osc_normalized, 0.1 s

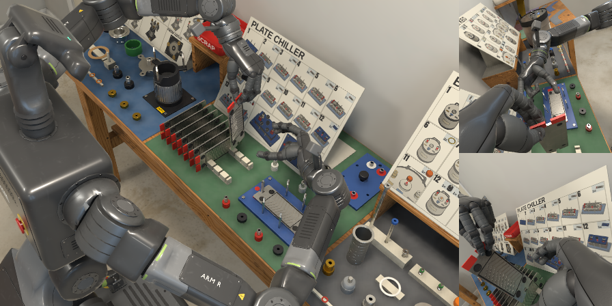R 489 -141 203, -38 87 -32, 91 41 4, 76, tips 15 1 124, 24 92 126, 6 92 126, -10 40 66, -21 39 60. L 475 -37 277, -24 -9 -97, -33 94 -1, 0, tips 15 -40 124, 24 -54 126, 6 -54 125, -10 -42 56, -22 -42 51. Base. Camera -105 -747 1103, 41 53 -75, 79 -61 0

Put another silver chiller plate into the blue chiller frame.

[0.002, 0.029, 0.035, 0.111, 0.021, 0.037, -0.59, 0.000, 0.000, 0.000, 0.000, 0.000, 0.000, 0.000, 0.000, 0.000, 0.000, 0.000, 0.000, 0.000, 0.000, 0.000, -0.002, -0.044, 0.047, -0.005, 0.023, 0.075, 1.00, 0.000, 0.000, 0.000, 0.000, 0.000, 0.000, 0.000, 0.000, 0.000, 0.000, 0.000, 0.000, 0.000, 0.000, 0.000, 0.000, 0.000, 0.000]
